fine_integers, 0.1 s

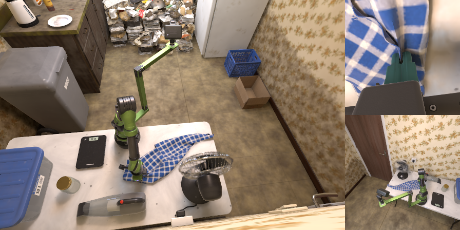R 255 -134 769, 0 0 -100, 64 -76 0, 4. Camera 534 -223 1819, -32 44 -84, 78 62 3
25515,-13383,76943,29509,10769,-2,375

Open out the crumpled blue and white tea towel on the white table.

26024,-13866,75948,29474,10761,43,583
